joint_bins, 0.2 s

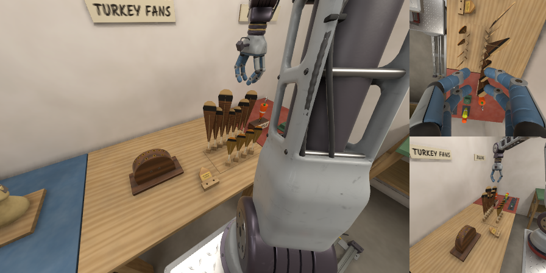R joints 36 14 88 0 78 -46, 692 -302 401, 0 0 -100, 98 18 0, 25, tips 18 -21 147, 18 20 146, -18 20 146, -18 -20 146. Torso joints 430. Base. Camera 276 147 590, 65 -38 -65, -51 -86 0

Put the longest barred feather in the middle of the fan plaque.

124 128 128 128 127 157 52 128 128 128 128 128 128 128 128 128 128 128 128 128 128 128 128
